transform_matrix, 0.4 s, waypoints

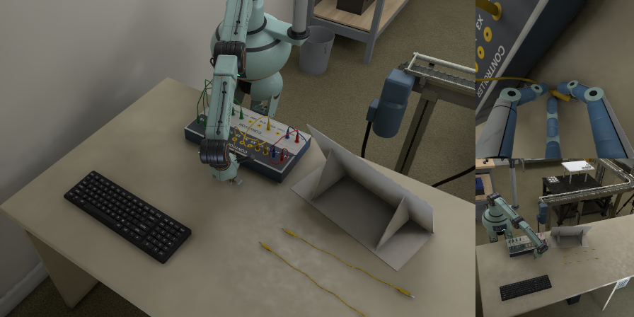R 498 283 14, -46 -11 -88, 85 22 -47, 20, tips 0 -21 146, 16 4 144, -16 4 144. Base. Camera 1338 881 1147, -58 -39 -71, -56 83 0
matrix: -0.249 0.852 -0.460 0.498 0.968 0.224 -0.110 0.283 0.009 -0.473 -0.881 0.014; gripper: 0.020; thumb: 0.000 -0.021 0.146; index: 0.016 0.004 0.144; middle: -0.016 0.004 0.144
base: 0.000 0.000 0.000

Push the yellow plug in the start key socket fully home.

matrix: -0.242 0.854 -0.461 0.495 0.970 0.216 -0.108 0.282 0.007 -0.473 -0.881 0.003; gripper: 0.000; thumb: 0.000 -0.020 0.147; index: -0.002 -0.001 0.135; middle: 0.002 -0.001 0.135
